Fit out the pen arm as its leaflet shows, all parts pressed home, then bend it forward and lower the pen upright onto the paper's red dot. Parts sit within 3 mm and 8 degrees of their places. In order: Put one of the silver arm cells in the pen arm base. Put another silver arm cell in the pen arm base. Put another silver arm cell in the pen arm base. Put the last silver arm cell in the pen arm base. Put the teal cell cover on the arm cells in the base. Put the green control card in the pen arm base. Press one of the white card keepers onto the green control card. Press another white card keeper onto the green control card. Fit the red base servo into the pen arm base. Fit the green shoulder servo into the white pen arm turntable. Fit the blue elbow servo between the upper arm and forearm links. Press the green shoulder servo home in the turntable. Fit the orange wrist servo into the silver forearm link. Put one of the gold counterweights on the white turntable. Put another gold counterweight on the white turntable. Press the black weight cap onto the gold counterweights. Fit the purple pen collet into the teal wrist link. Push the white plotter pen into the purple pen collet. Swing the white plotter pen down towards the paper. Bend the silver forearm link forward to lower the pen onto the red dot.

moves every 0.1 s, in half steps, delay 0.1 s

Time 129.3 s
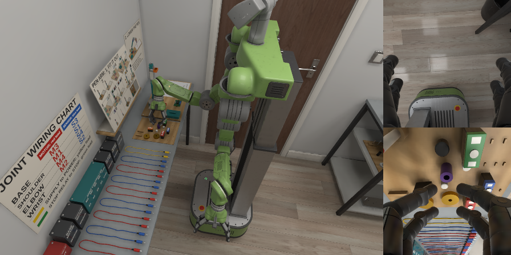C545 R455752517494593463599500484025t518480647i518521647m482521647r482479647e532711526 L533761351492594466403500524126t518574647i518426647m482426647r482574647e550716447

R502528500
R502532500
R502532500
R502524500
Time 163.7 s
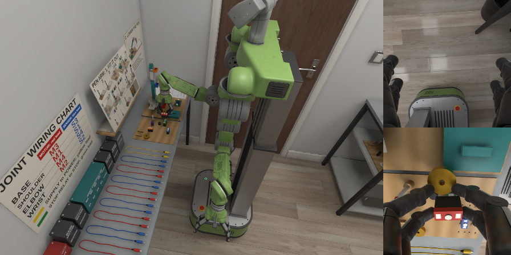C545 R465748537496600493599503490021t518476647i518514647m482526646r482476646e541702526 L533761351492594466403500524126t518574647i518426647m482426647r482574647e550716447

R502504557491570507500
R502504557491572507500
R502504557489572507500
R503506555489572507500
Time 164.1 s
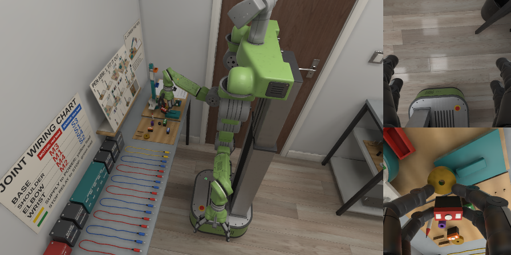C545 R465749551486599491577505437021t518476647i518514647m482526646r482476646e543706528 L533761351492594466403500524126t518574647i518426647m482426647r482574647e550716447

R503506555489570507500
R503506555491570507500
R503504555491572509500
R501504554489572509500
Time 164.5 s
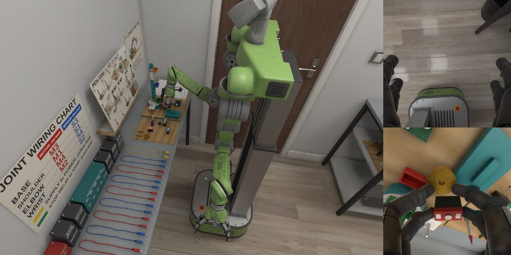C545 R465751562477597493536502407021t518476647i518514647m482526646r482476646e545709530 L533761351492594466403500524126t518574647i518426647m482426647r482574647e550716447

R501506550489568507500
R502510538493552505500
R504514524496534504500
R503510510498516502500
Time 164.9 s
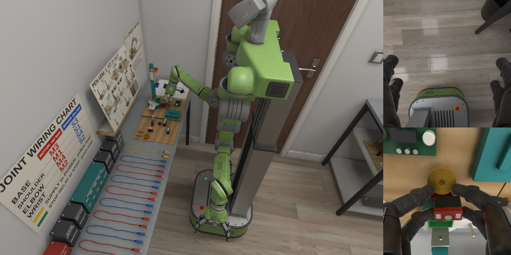C545 R465753573469595499490496401021t518476647i518514647m482526646r482476646e546711532 L533761351492594466403500524126t518574647i518426647m482426647r482574647e550716447

R502502502
hold
hold
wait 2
R502496498
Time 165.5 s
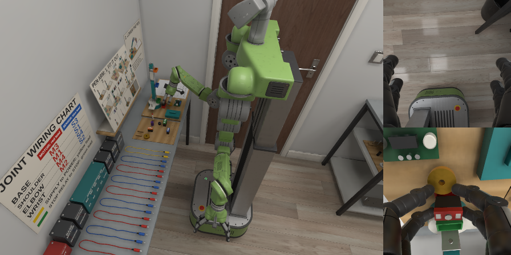C545 R465754574469595500483494402021t518476647i518514647m482526646r482476646e546711532 L533761351492594466403500524126t518574647i518426647m482426647r482574647e550716447

hold
hold
hold
R502502498
R500506500
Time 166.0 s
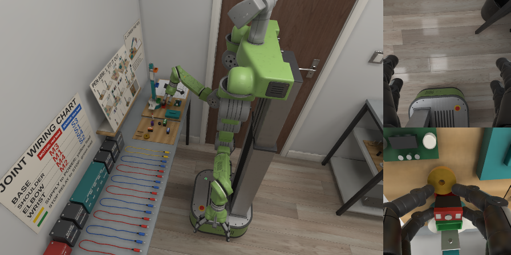C545 R465754574469595500483495402021t518476647i518514647m482526646r482476646e546711532 L533761351492594466403500524126t518574647i518426647m482426647r482574647e550716447

R500508500498500500500
R500508500
R502506500
R502502500
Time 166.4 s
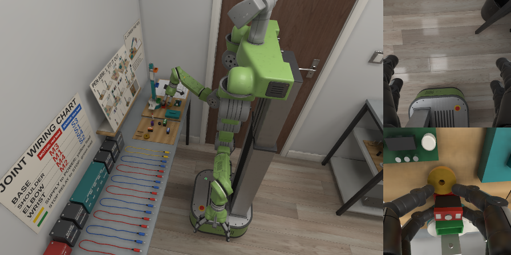C545 R465756574469595499483494402021t518476647i518514647m482526646r482476646e546711532 L533761351492594466403500524126t518574647i518426647m482426647r482574647e550716447

R504500500
R504500500502500496500
R502500500503500492500
R496502500505500486500
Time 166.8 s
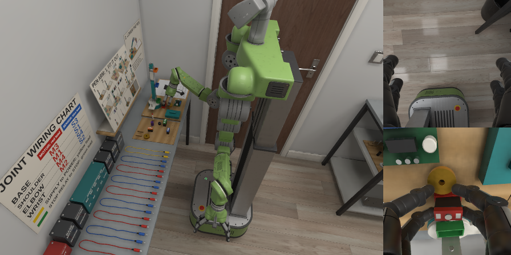C545 R465757575470596500483495402021t518476647i518514647m482526646r482476646e546712532 L533761351492594466403500524126t518574647i518426647m482426647r482574647e550716447

R494506497506500482500t500527488m500466486r500533486
R496508498503500486500
R500508498
R502510500
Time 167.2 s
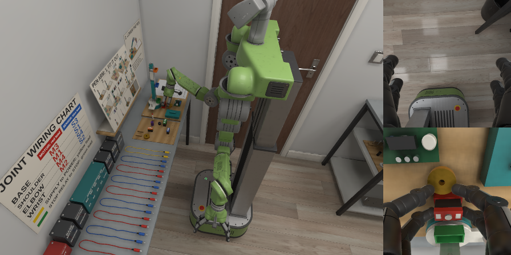C545 R464758574480598502483499401021t518476647i518514647m482526646r482476646e542710533 L533761351492594466403501524126t518574647i518426647m482426647r482574647e550716447

R502508500
R502508498
R502508498
Rt500520491i500473483m500465485r500534485
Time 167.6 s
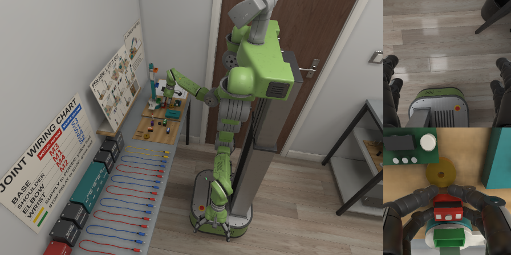C545 R464760574479598503483499401000t518489642i518499640m482526646r482477646e542710533 L533761351492594466403500524126t518574647i518426647m482426647r482574647e550716447

R502508500t500512495i500484491
R500500500500500500500
Rt500512494
Ri500484490
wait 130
Rt500508496i500490493m500470488r500528488
Rt500495501i500508502m500486496r500513496
Rt500483503i500527506m500501500r500497500
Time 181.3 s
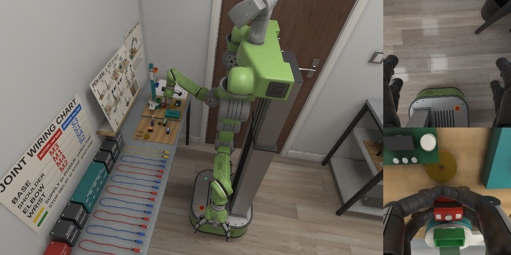C545 R464759574479598503483499401000t518489643i518500640m482526646r482477646e542710533 L533761351492594466403500524126t518574647i518426647m482426647r482574647e550716447

Rt500481504i500531507m500505501r500493501
Rm500505501r500492501
Ri500512501r500493501
Rr500497500
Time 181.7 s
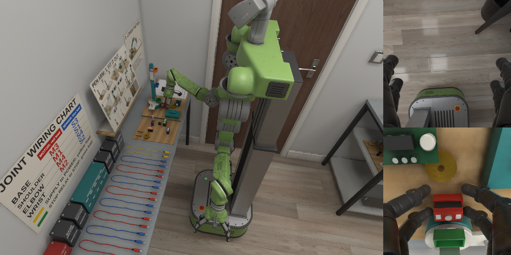C545 R464760574479598503483499401042t518470647i518528647m482531647r482470647e542710533 L533761351492594466403500524126t518574647i518426647m482426647r482574647e550716447

R502498500m500500499r500500499
Rr500501500
Rm500499500
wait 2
R502486498
R503470494
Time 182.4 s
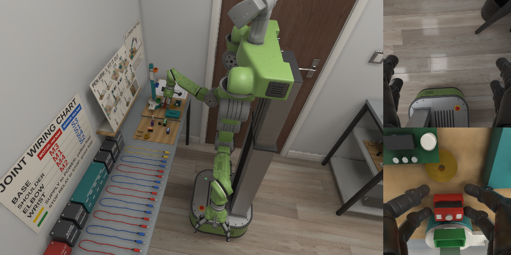C545 R464760575479598503483499401045t518470647i518531646m482531647r482469647e542710533 L533761351492594466403500524126t518574647i518426647m482426647r482574647e550716447

R505460470500500502500
R512460437502500504500r500501500
R517468409501498508500
R518478395501498508500
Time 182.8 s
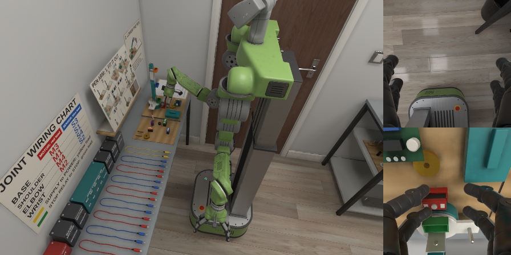C545 R465753568478597503483499401045t518470647i518531646m482531647r482469647e544710530 L533761352492594466403501524126t518574647i518426647m482426647r482574647e550716447

R519490389501500508500
R519498389501500510500
R520502395499498510500
R520504399499498508500
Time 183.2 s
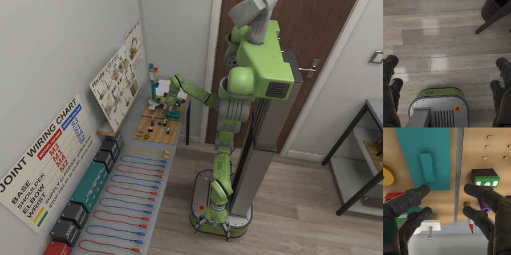C545 R468750546471596505483501401045t518470647i518531646m482531647r482470647e556712522 L533761351492594466403501524126t518574647i518426647m482426647r482574647e550716447

R514510421499500506500
R509518451500500504500
R504518478
hold
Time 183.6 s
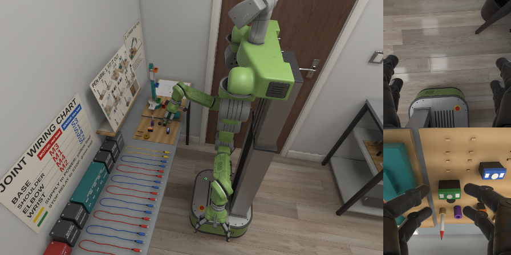C545 R470752529467594506483501401045t518470647i518531646m482531647r482470647e565714521 L533761351492594466403500524126t518574647i518426647m482426647r482574647e550716447

hold
hold
hold
hold
R500516500500498502500
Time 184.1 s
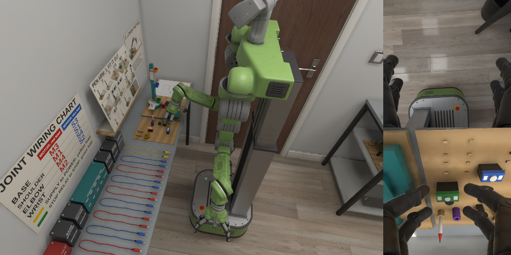C545 R470753529467594505484500401045t518470647i518531646m482531647r482470647e565714521 L533761351492594466403500524126t518574647i518426647m482426647r482574647e550716447

R500534498
R500540498
R502536500t500503500i500497500m500497500r500503500
R502524500t500505500i500495500m500495500r500505500
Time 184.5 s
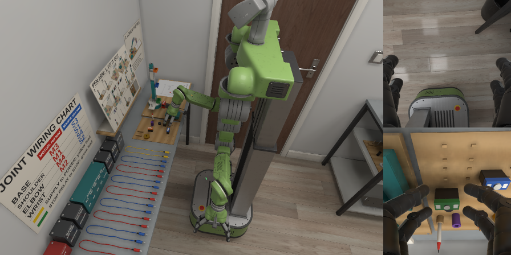C545 R470758528466594505485500401045t518470647i518531646m482531647r482470647e567715521 L533761351492594466403500524126t518574647i518426647m482426647r482574647e550716447

R502512500t500505500m500494500r500505500
Rt500505500i500495500m500495500r500505500
Rt500505500i500495500m500499500r500501500
Rt500505500i500495500
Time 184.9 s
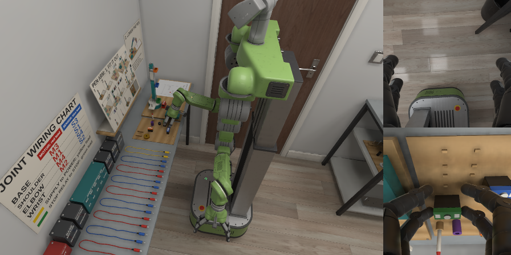C545 R470762529466594505485500401035t518475647i518526646m482527647r482473647e567715521 L533761351492594466403500524126t518574647i518426647m482426647r482574647e550716447

Rt500505500i500495501
Rt500505500i500495501
Rt500505500i500495500
Rt500505500i500494500
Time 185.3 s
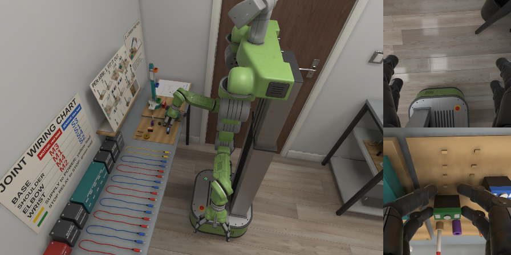C545 R470762528466594505485500401023t518481647i518520647m482527647r482473647e567715521 L533761351492594466403500524126t518574647i518426647m482426647r482574647e550716447

Rt500505500i500493500
Rt500505500i500494500
Rt500505500i500494500
Rt500505500i500493500
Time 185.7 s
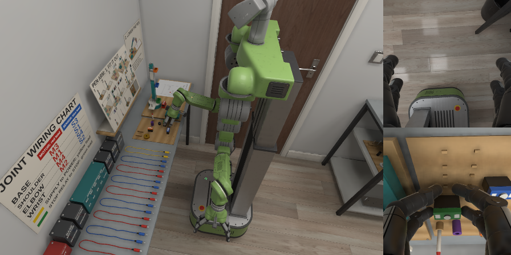C545 R470762528466594505485500401009t518488647i518513647m482527647r482473647e567715521 L533761351492594466403500524126t518574647i518426647m482426647r482574647e550716447

Rt500505500i500494500
Rt500505500i500494500
Rt500505497i500492495m500490497r500510497
Rt500512493i500481489m500477493r500522493
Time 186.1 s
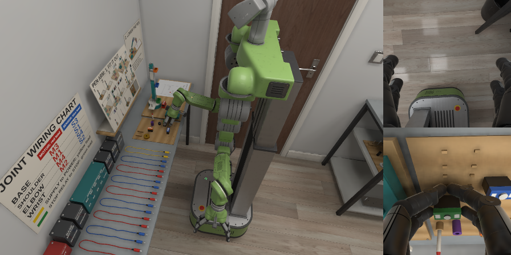C545 R470762528466594505485500401000t518493647i518507647m482527647r482473647e567715521 L533761351492594466403500524126t518574647i518426647m482426647r482574647e550716447

Rt500520488i500470480m500466486r500534486
Rt500521487i500469479m500464483r500536484
hold
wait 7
R500490500
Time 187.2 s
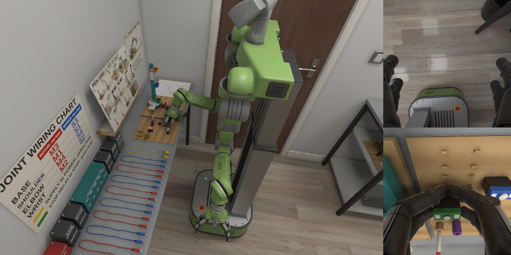C545 R470762528466594505485500401000t518495645i518505646m482524646r482475646e567715521 L533761351492594466403500524126t518574647i518426647m482426647r482574647e550716447

R500482502
R499474506
R499470514500500502500
R493460533500500504500
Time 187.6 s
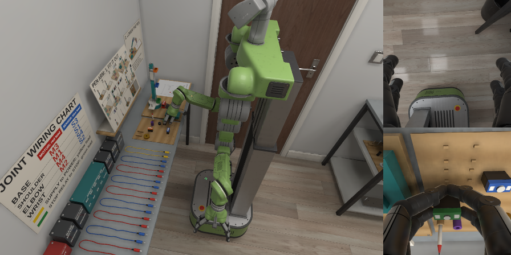C545 R470758529466594505485500401000t518495645i518505646m482524646r482475646e567715521 L533761351492594466403500524126t518574647i518426647m482426647r482574647e550716447

R489454555499500506500
R481452574499500506500
R476460584497502506500
R471468590497502506500
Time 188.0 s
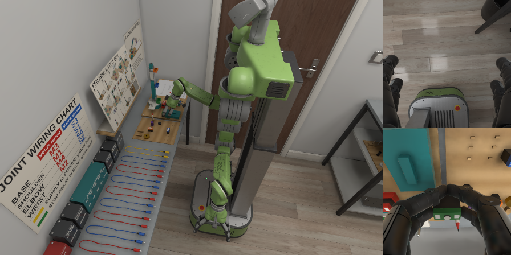C545 R468750539463593504485498401000t518495645i518505646m482524646r482475646e563714521 L533761351492594466403500524126t518574647i518426647m482426647r482574647e550716447

R469478591499500506500
R469482591499500506500
R469484591499502506500
R470486585
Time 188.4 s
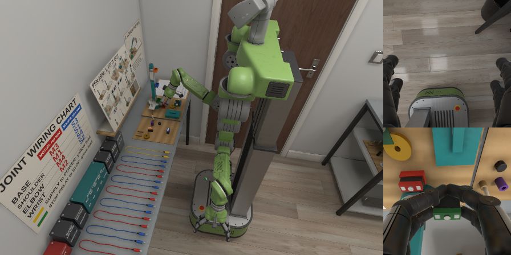C545 R461745561458591502485495401000t518495645i518505646m482524646r482475646e553713525 L533761351492594466403500524126t518574647i518426647m482426647r482574647e550716447

R474488576500502504500
R483498555
R491508529502500502500
R499510510502500502500
